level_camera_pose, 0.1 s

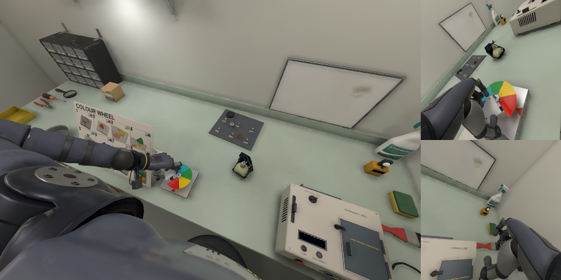R 522 398 99, 0 100 0, 75 0 66, 31, tips 16 15 107, 16 79 108, 7 44 74, -10 40 66, -21 39 59. L -172 622 296, 10 99 -2, -87 8 -49, 28, tips 16 -18 107, 16 -76 108, 6 -45 64, -10 -43 57, -22 -42 52. Head 26 52. Camera 704, 0 79 62, 100 0 0
R631599275500600500575500566031t500500500i500500500m500500500r500500500l500500500 L457655324510599498413508451028t500500500i500500500m500500500r500500500l500500500 E500500

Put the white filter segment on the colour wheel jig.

Rt500501501 L457655324510599498413508451013t500496499i501505498
